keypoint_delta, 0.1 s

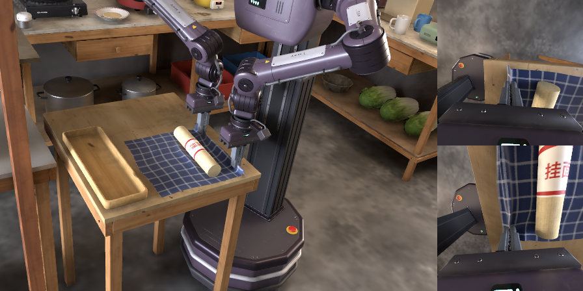R 40 748 1269, 0 100 0, -86 0 -52, 2. L 144 749 1097, 0 100 0, -85 0 -53, 2. Camera 774, 7 54 84, 99 -12 0

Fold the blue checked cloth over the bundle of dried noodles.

R493491496507499506500500501 L493490497500500498508499503
